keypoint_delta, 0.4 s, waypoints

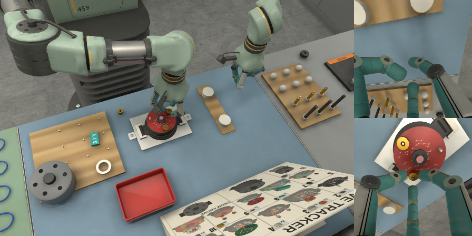R 31 645 417, 0 100 0, -58 0 81, 23, tips 0 -20 147, 17 9 146, -17 9 146. L 258 641 534, 1 100 0, -69 1 72, 9, tips 0 0 147, 16 -10 108, -16 -10 109. Base. Camera 721, 7 86 51, 100 -8 0

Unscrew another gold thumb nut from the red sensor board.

R500501500457500500541500499t500500500i500500500m500500500 L501500499494500505501501499t500500500i500500500m500500501 B500500500
